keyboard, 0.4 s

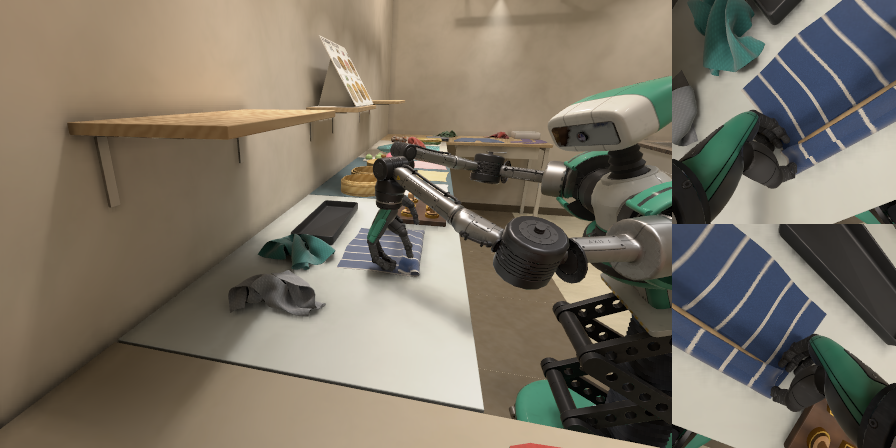R 222 373 1066, 57 81 -15, -78 59 21, 32, tips 15 24 124, 21 70 125, 4 70 125, -12 71 121, -28 72 109. L 154 371 817, 57 81 -15, 78 -59 -21, 32, tips 15 -23 124, 21 -70 125, 4 -70 125, -12 -71 122, -27 -72 109. Base. Camera 406, 0 33 94, 100 0 0

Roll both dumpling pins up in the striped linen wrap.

R> a5 r8 w1 j2 L> a3 r8 w1 i1 j2 x1
